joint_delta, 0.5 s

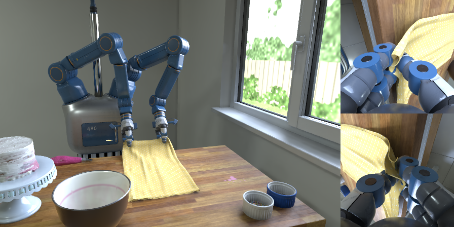R joints -60 75 -4 120 -115 44 -7, 326 136 55, 62 0 -78, -78 0 -62, 0, tips 0 -7 117, 17 8 120, -15 10 121. L joints 39 46 -9 145 -24 -56 152, 325 311 56, 62 1 -78, 78 0 62, 0, tips 0 7 117, 16 -9 120, -16 -9 120. Torso joints 351. Camera 1453 34 469, -94 26 -23, 26 96 1

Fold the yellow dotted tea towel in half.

R562313512497836354066500t500506495i499496498m500494497 L306264451500694882473501t500493496i499503499m501503498
